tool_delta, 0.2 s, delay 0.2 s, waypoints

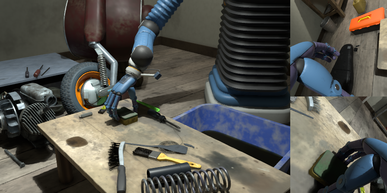R -81 503 1063, 0 100 0, -77 0 -64, 76, tips 15 -7 144, 23 83 142, 6 84 142, -11 83 137. L 484 116 788, 0 100 0, 10 0 99, 116, tips 15 27 139, 23 -111 142, 6 -111 142, -11 -112 137. Camera 770, 0 38 93, 100 1 0

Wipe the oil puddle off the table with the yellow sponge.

R500500501501501501482t500510499i500492500m500491500r500491500 L500500500500500500500
